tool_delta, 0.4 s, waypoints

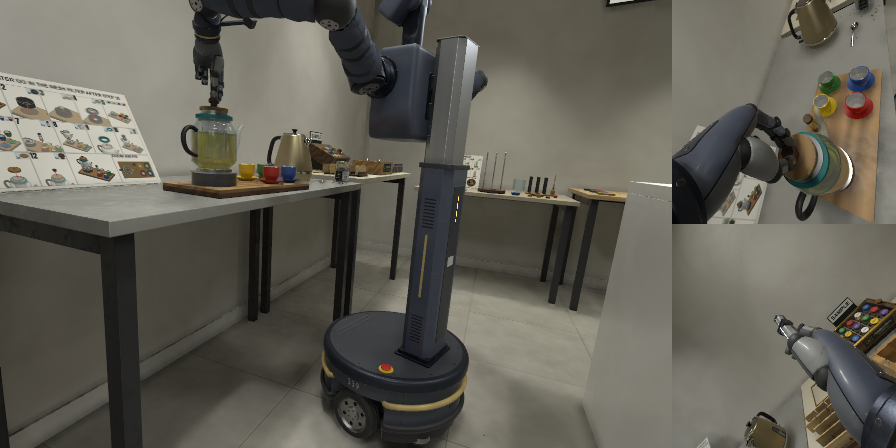R 310 -238 1946, -87 -8 -49, -46 -23 86, 0, tips 64 96 80, 23 80 105, 5 84 111, -13 79 106, -32 68 91. L -331 -130 1034, 0 100 1, 23 1 -97, 14, tips 14 -31 124, 23 -57 125, 6 -63 126, -10 -41 60, -22 -40 54. Base. Camera 931, 1 19 98, 100 -7 0

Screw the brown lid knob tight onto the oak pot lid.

R500500501500500500500t500500500i500500500m500500500r500499500l500500500 L498501503500500500486t500496499i500500500m500505498r500500503l501501501
